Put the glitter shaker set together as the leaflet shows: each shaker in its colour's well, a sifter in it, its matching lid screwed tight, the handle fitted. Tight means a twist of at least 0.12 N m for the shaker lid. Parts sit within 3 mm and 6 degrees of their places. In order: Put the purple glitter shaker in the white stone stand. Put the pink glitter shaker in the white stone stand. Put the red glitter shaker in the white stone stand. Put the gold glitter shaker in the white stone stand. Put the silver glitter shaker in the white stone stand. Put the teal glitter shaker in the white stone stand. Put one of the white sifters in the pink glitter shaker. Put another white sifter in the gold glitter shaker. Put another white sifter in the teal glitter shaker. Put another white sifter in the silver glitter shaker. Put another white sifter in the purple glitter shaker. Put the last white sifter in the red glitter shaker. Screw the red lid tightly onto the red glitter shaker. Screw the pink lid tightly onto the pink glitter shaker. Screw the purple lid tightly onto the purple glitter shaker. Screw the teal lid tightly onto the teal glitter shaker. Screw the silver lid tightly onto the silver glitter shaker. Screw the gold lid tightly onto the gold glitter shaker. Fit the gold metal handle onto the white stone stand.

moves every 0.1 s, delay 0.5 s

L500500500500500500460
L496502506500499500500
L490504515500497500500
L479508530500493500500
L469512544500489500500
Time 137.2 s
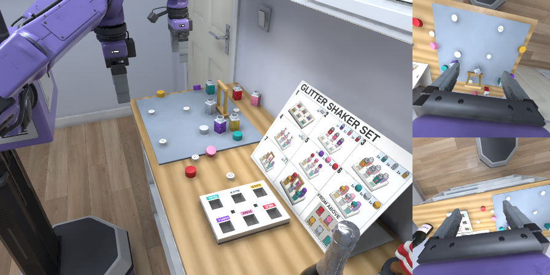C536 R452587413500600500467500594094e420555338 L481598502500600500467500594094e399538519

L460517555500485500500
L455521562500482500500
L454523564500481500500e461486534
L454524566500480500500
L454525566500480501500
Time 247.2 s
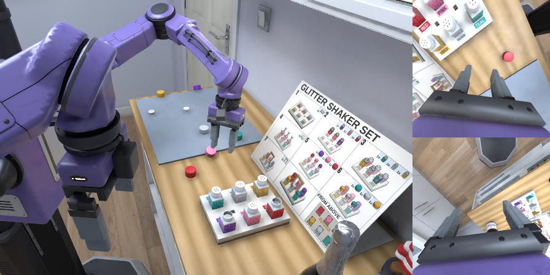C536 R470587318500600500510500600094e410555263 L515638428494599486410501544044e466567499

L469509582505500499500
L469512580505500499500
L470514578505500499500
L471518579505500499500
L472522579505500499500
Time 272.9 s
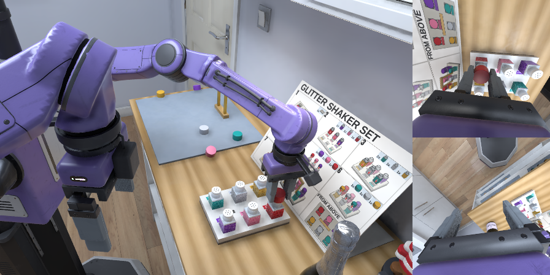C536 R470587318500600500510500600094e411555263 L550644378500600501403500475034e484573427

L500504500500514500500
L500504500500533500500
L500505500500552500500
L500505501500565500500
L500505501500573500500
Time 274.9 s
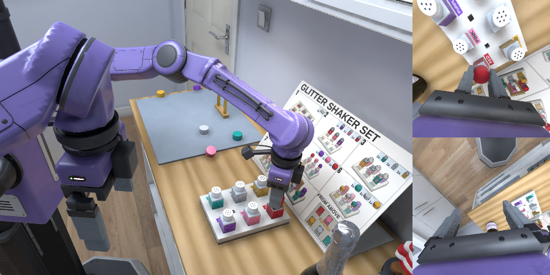C536 R470587318500600500510500600094e411555263 L549647378500600500560500580034e485575429

L501504499499577500500
L501504499499578500500e502510508
L500504499499578500500e503511508
L500504499500578500500
L500503499500578500500
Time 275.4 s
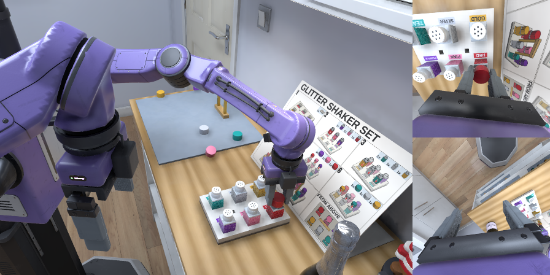C536 R470587318500600500510500600094e411555263 L549647379500600501599500487034e486578430

L500503499500578500500
L499503499500578500500
L499503499500578500500
L499504499500578501500e501512504
L499504499500575501500
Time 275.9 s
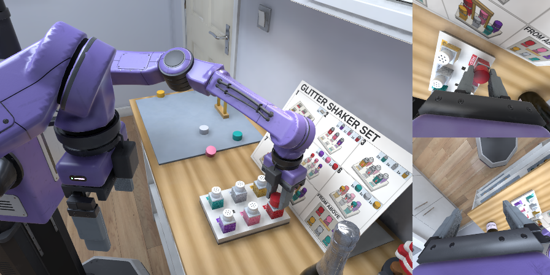C536 R470587318500600500510500600094e411555263 L550647379500600500538500408034e487581432

L499504499500560501500
L500504500499542501500
L500504500499527501500
L500504500499521501500e501508502
L499504499500519501500e501516503
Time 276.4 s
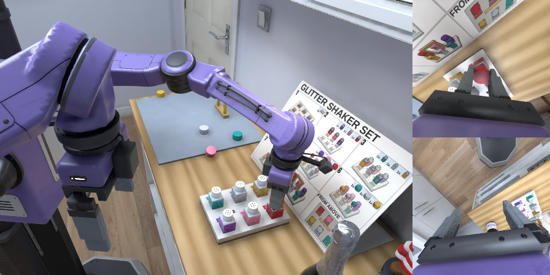C536 R470587318500600500510500600094e411555263 L550647378501600501438501421034e487584433

Re500501500 L499503498500518500500e500531502
L500503500500514500500e500533501
hold
L500504501499503501500
hold
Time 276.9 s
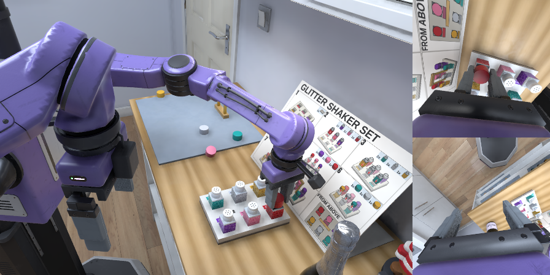C536 R470587318500600500510500600094e411555263 L550647378500600500407500463034e488587434

hold
hold
L500503501500500501514
L500503501500500501513
L501503501
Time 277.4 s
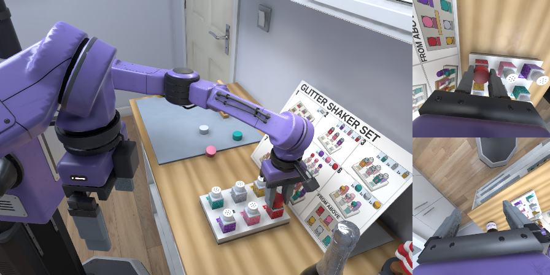C536 R470587318500600500510500600094e411555263 L550647378501600500403501477034e488594434

L501500501
L500499501500494500500
L500498500500479500500
L501498500500461500500
L501498500500444500500
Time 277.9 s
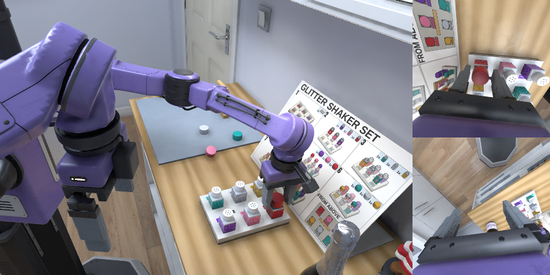C536 R470587318500600500510500600094e411555263 L550648378500600500403500477048e488595434

L500499500500433500500e500496501
L500499500500427499500
L500500500500424500500
L500500500500424500500
L500500500500423500500e500496500
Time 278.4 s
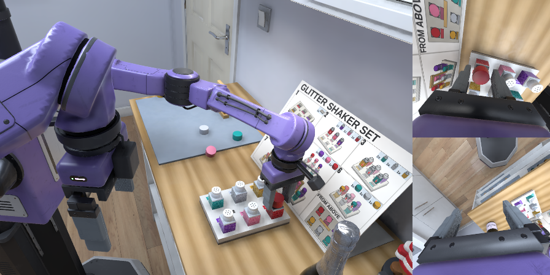C536 R470587318500600500510500600094e411555263 L550648378499600500416500446047e488593434

L500500500500424500500
L500500500500424500500
L500500501500424500500
L500500501500424500500e501493500
L500500501500423500500
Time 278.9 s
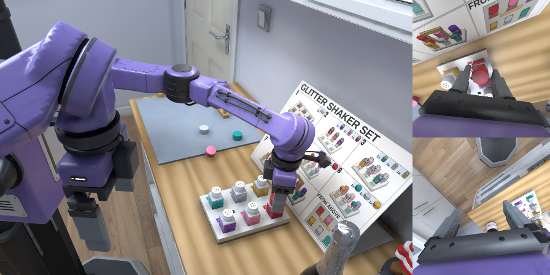C536 R470587318500600500510500600094e411555263 L550648378500600500502500400047e488591434

L500500501500423500500
L499500500500423500500e501494498
L499499500500427500500
L499500500500433500500
L499500501500446500460
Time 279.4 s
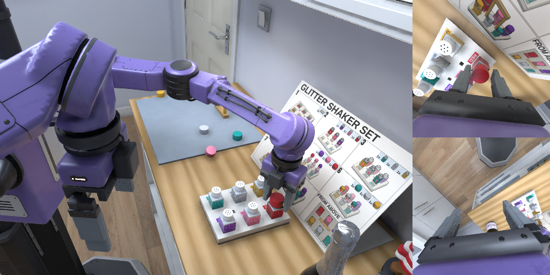C536 R470587318500600500510500600094e411555263 L549648378500600500587500451047e488588435

L500500501500465500460
L499500500499482501490
L499500500499494501490
L499500500500504500490
L499500500500520500500e501506501
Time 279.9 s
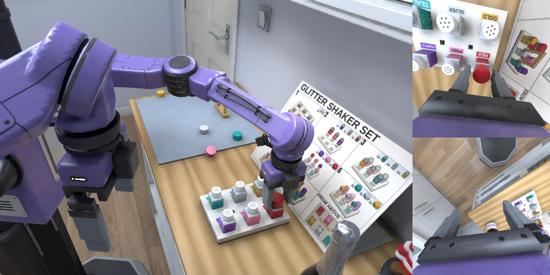C536 R470587318500600500510500600094e411555263 L549648378501600500590499544034e488585434

L500500500500537500500
L500501500500553501500
L500501500500563501500
L499501500500568500500
L499501500500570500500e501508503
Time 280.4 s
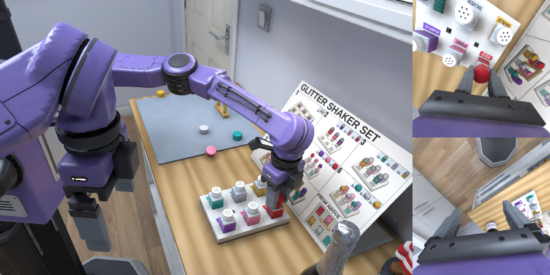C536 R470587318500600500510500600094e411555263 L549648378501600500585499553033e488585435

L500501500500571500500
L500501500500571500500
L501501500500571500500e499508499
L501501500500571500500
L501501500499571500500
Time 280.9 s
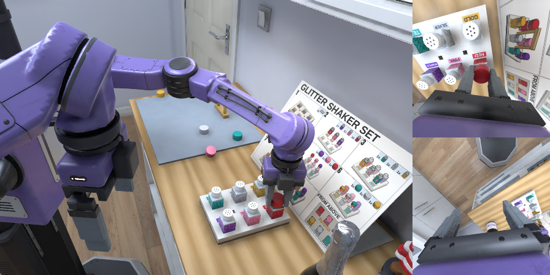C536 R470587318500600500510500600094e411555263 L549648378500600500597500474033e488588435

L501501499499571500500e500507500
L501501499499571500500
L501501499499571500500
L501501498499571500500e499508499
L501502498499569499500
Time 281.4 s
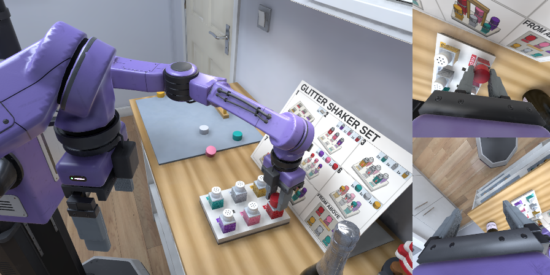C536 R470587318500600500510500600094e411555263 L549648379499600501533501406033e488591434

L501502498499563499500
L501502499499551500500
L501502499499533500500
hold
hold
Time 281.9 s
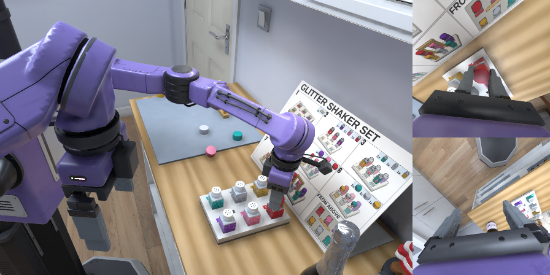C536 R470587318500600500510500600094e411555263 L550648379499600501441500419033e488593434

hold
L500502499500500500500
hold
hold
L501502499500500500515
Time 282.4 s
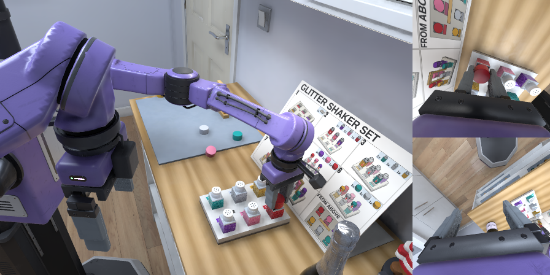C536 R470587318500600500510500600094e411555263 L550648378500600500411500455033e488594434

L501502499500500500513
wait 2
L499499500500498500500
L499499500500486500500
L499499500500469500500e500501500
L500499500500450500500
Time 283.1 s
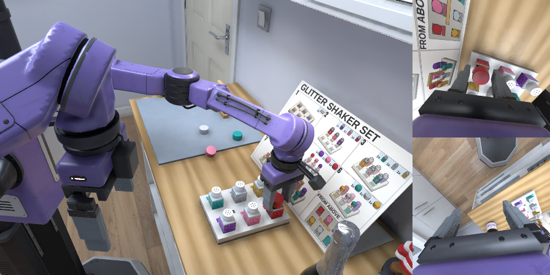C536 R470587318500600500510500600094e411555263 L550649378500600501411500455046e488594434

L500499500500436500500
L500500500500428500500
L500500500500424500500e500495500
L500500500500422499500
L500500500500422500500
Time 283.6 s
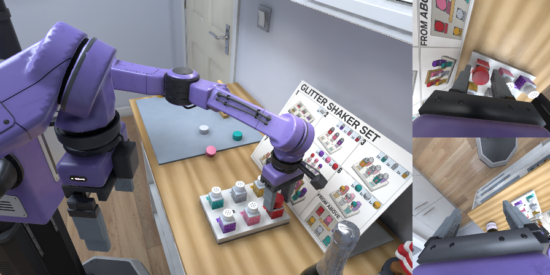C536 R470587318500600500510500600094e411555263 L550649378500600501420500440046e488594434

L500500500500422500500e500493502
L500499500500422500500
L500499500500421500500e501494501
L500498501500421500500
L500499501500422500500
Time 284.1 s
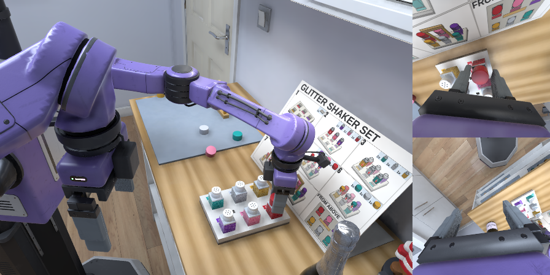C536 R470587318500600500510500600094e411555263 L550649378500600500507500400046e488591434

L500499501500422500500e500495501
L500500501500428500500
L500500500500436500460
L500501500500454500460
L500500500500474500465
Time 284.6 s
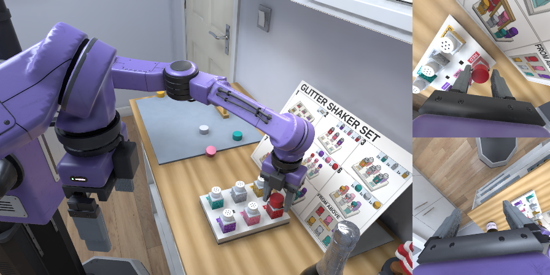C536 R470587318500600500510500600094e411555263 L549648378500600500591500459046e488588434

L500500500500489500500
L500500500500498500500
L500500500500513500500
L500500500500530500500
L500500500500550500500
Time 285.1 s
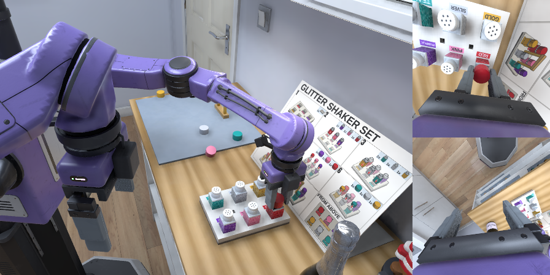C536 R470587318500600500510500600094e411555263 L549648378500600500590500544034e488586434

L500500500500564500500e501508501
L500500500500573500500
L500500500500576500500
Re500500499 L500500500500578500500e500509500
L501500500500578500500
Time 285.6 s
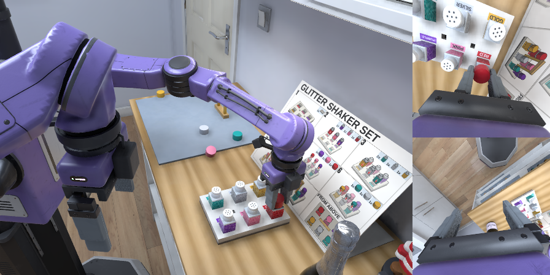C536 R470587318500600500510500600094e411555263 L549648378500600500595500532034e488587434

L501501500500578500500
L501501500500578500500
L501501500499578499500e501508502
L501501500499579499500
L501501500499578499500
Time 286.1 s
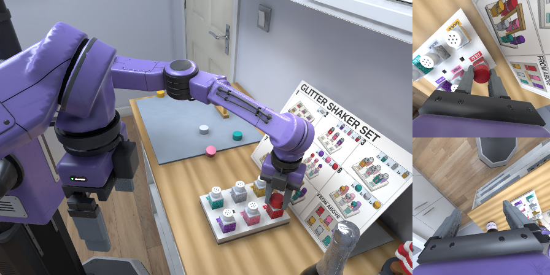C536 R470587318500600500510500600094e411555263 L549648378500600500579500438034e488590434

L501501500499578499500e501507503
L501501499500573500500
L500501499500565500500
L500501499500546500500
hold
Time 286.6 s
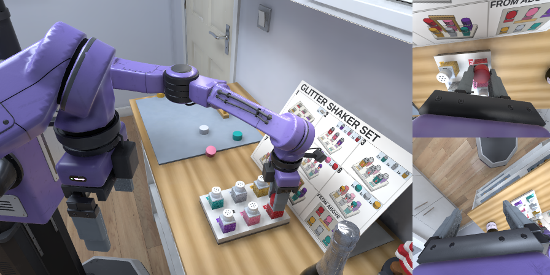C536 R470587318500600500510500600094e411555263 L550649379499600500483500401034e488592434

L501501498499511500500
hold
hold
hold
hold
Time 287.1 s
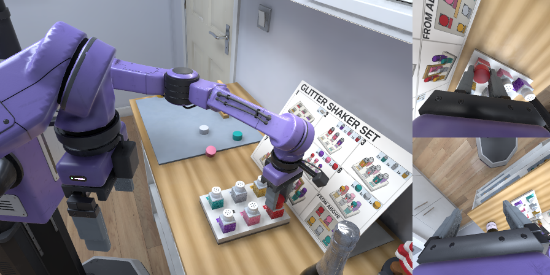C536 R470587318500600500510500600094e411555263 L550649379500600501414500449034e488594434

L500501498499501499515
L500501498499501499513
hold
L500500500
L500495501
L500486501e500497502
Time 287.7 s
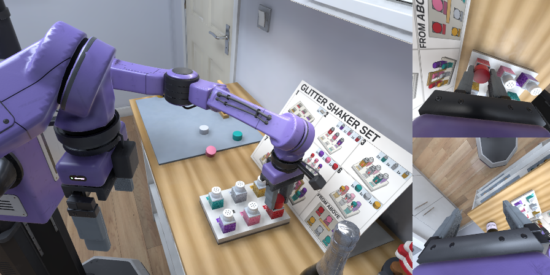C536 R470587318500600500510500600094e411555263 L550649379499600501411500454034e487594434

L498477504500496500500e501494509
L493473511499486499500
L487474523497472498509
L479478537496454496500
L473483549495441495500e497486585
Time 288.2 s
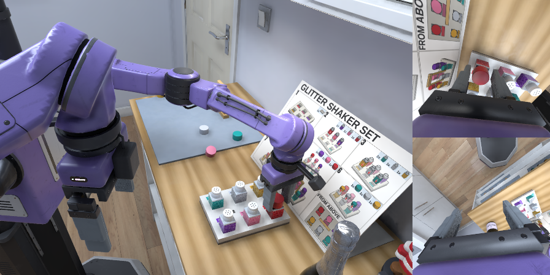C536 R470587318500600500510500600094e411555263 L550648378500600500411500455047e488593435

L470489554495432493500e490484584
L469495555496427492500e485483574
L469500553498426492500e482479561
L469505553499425492500e481478550
L467508553501425492500e482475538
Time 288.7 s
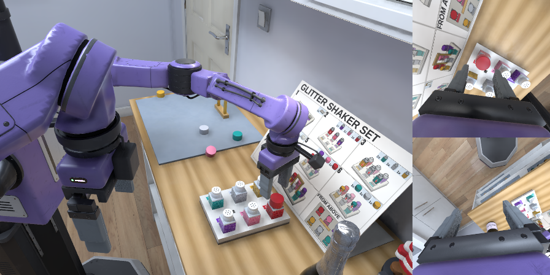C536 R470587318500600500510500600094e411555263 L546639386504600497429501429056e489589454

L466510555504425492500e483475530
L465512555506425493500e485475522
L465515556508425494500e487477516
L464518557509425496500e488478512
L464521557510427498500e488481512
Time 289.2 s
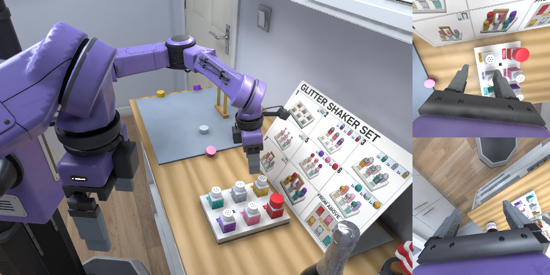C536 R470587318500600500510500600094e411555263 L534637407517598503520500402056e483582479

L464522555510431499500e488485513
L465522549509439501500e489490513
L470519540507452501500e490495512
L477515528505467502500
L486510516503481501500
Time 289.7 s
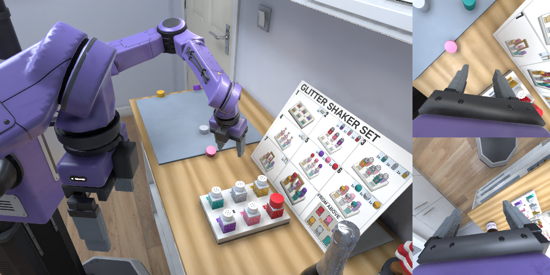C536 R470587318500600500510500600094e411555263 L520643428510596527594500465056e477573487

hold
hold
hold
hold
L500512501500502500500
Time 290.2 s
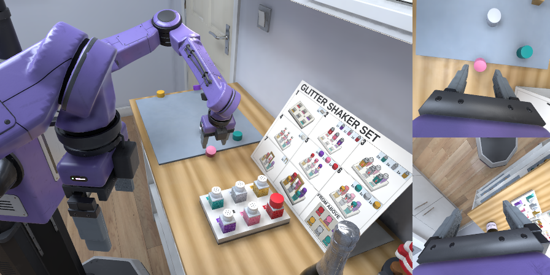C536 R470587318500600500510500600094e411555263 L508650445487593535594500535056e473570492

L501523502499504500500
L500531502499504500500
L500529502
L499521501
hold
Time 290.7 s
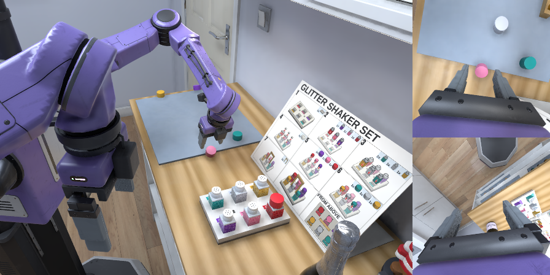C536 R470587318500600500510500600094e411555263 L507652446485592536592500539056e473571492

hold
L499501500500500500460
L499500500500500500460
L500500500500500500460
L500500500500500500490e500503501
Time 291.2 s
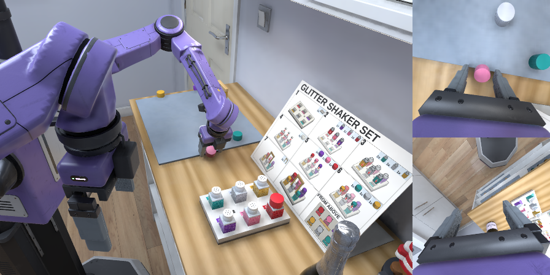C536 R470587318500600500510500600094e411555263 L507662446486592536593500536056e475575491

L500500500500500500490e499504503
L500500500500500500490e499504503
Le499501502
hold
hold
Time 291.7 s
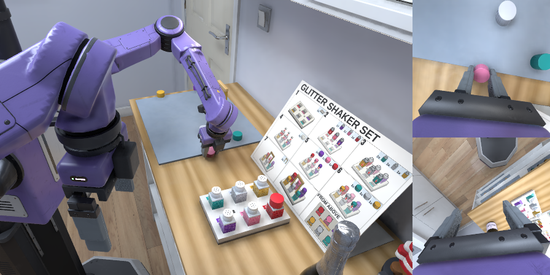C536 R470587318500600500510500600094e411555263 L507662446486592536593500536033e475575491

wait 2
L502491495499495500500
L504481487498487499500
L509470470497471498500
L512463453495456497500e511477473
L516462441494442495500e511475469
L519464435494434493500e509477470
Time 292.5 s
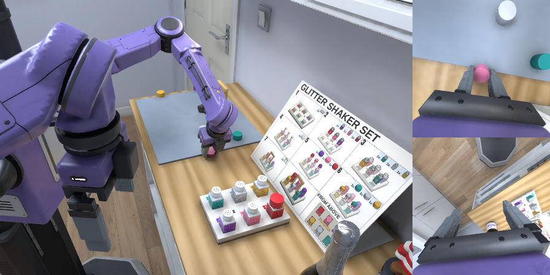C536 R470587318500600500510500600094e411555263 L507662446486592536593500536033e475576492

L520470435495430491500e507479471
L522475436496429490500e505480472
L522479438498428489500e503478471
L523482439499428489500e502476468
L524485441501428490500e501473460
